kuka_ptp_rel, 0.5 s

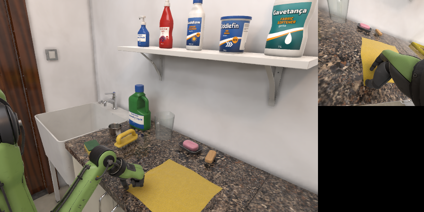R joints -2 8 134 -93 29, 437 -186 15, 9 16 -98, 92 -39 2, 18, tips 14 24 124, 15 71 125, 6 43 74, -10 40 66. Torso joints 701. Camera 74 -683 564, 67 67 -33, 71 -70 2

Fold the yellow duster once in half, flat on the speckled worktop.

PTP_REL {A1 0.68, A2 0.40, A3 0.00, A4 -0.46, A5 0.19}
GRIP(0.0)
SET_thumb({thumb_x 0.9, thumb_y 16.8, thumb_z -4.5})
SET_index({index_x 2.3, index_y -16.1, index_z -3.9})
SET_middle({middle_x 0.1, middle_y 0.0, middle_z -2.8})
SET_ring({ring_x 0.0, ring_y 0.0, ring_z -2.3})
